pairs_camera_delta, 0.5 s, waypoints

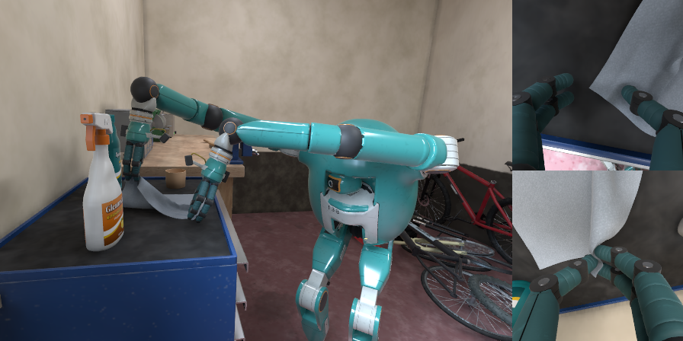R -342 12 810, -17 98 8, 13 11 -99, 0, tips 0 -8 146, 12 5 147, -12 5 147. L -162 107 762, -42 91 -5, -32 -10 94, 54, tips 0 36 146, 12 -35 147, -12 -35 147. Camera 289, 5 -98 -20

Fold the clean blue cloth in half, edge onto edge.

R: position x=+6 y=-9 z=+27 rotation rx=+0.1 ry=+1.5 rz=+0.0 thumb thumb_x=+0 thumb_y=+6 thumb_z=-2 index index_x=+0 index_y=-5 index_z=-2 middle middle_x=+0 middle_y=-5 middle_z=-2 | L: position x=-1 y=+5 z=+1 rotation rx=-0.5 ry=-0.1 rz=-0.4 grip=+3 thumb thumb_x=+0 thumb_y=+3 thumb_z=+1 index index_x=+0 index_y=+0 index_z=+0 middle middle_x=+0 middle_y=+0 middle_z=+0
